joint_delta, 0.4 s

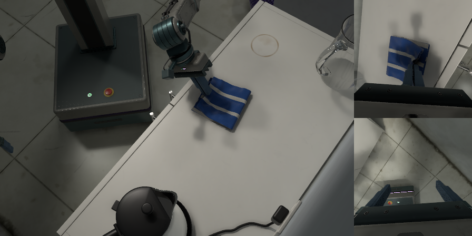R joints 24 0 88 0 -112 0, 599 -240 699, 0 0 -100, 0 -100 0, 110. L joints 12 31 115 7 -102 -28, 556 462 833, 42 39 -82, -40 -74 -55, 2. Torso joints 660. Camera 1101 413 1839, -42 -4 -91, 10 99 -9

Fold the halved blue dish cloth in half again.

L492499496509504505498
